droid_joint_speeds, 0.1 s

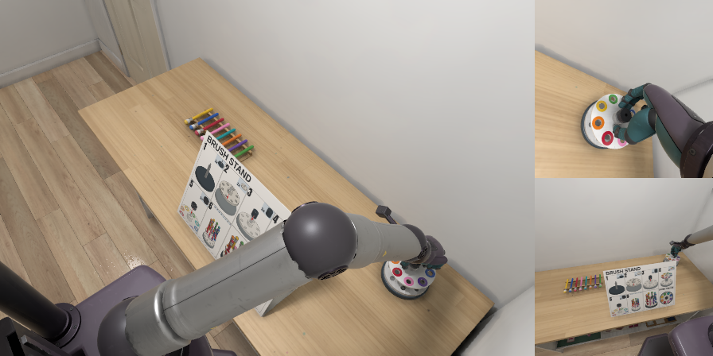R joints 26 56 13 80 -31 11 20, 681 -178 939, -2 -1 -100, 97 -23 -2, 37, tips 15 21 124, 24 73 126, 6 73 125, -10 40 66, -22 39 60. Torso joints 780. Base. Camera 114 -273 1836, 39 48 -79, 78 -63 0

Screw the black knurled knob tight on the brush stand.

[0.72, 0.66, 1.23, -0.43, 0.17, 0.83, -2.22, 0.61, 0.000, 0.000, 0.000, 0.000, 0.000, 0.000, 0.000, 0.000, 0.000, 0.000, 0.000, 0.000, 0.000, 0.000, 0.000, 0.002, 0.000, 0.000, 0.00]
